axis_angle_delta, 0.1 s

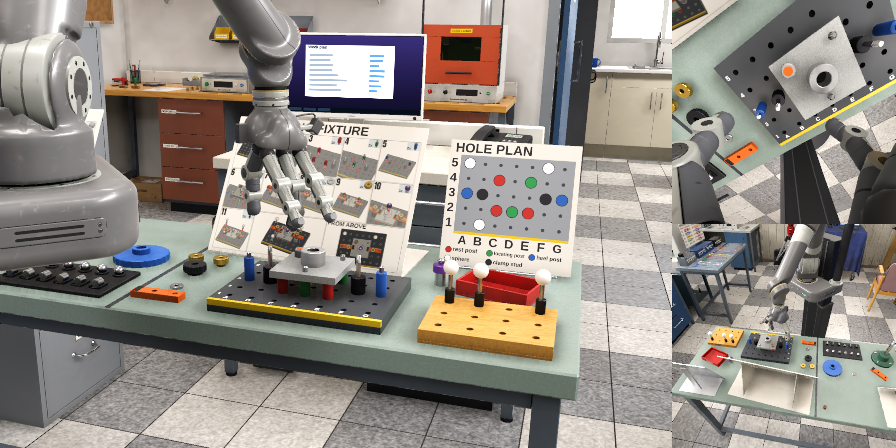R 450 211 131, 0 -2 -100, 13 -99 2, 106, tips 0 -70 176, 30 125 157, 0 60 178, -30 125 157. Base. Camera -22 -920 440, 45 86 -26, 89 -46 1

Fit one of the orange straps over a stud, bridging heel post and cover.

position: 0.9 0.5 -0.3; rotation: 0.00 0.00 -1.00 15.0; gripper: 8.9; thumb: 0.0 0.8 0.0; index: 0.0 -0.1 0.1; middle: 0.0 -1.2 0.0; ring: 0.0 0.0 0.0
base: 0.0 0.0 0.0
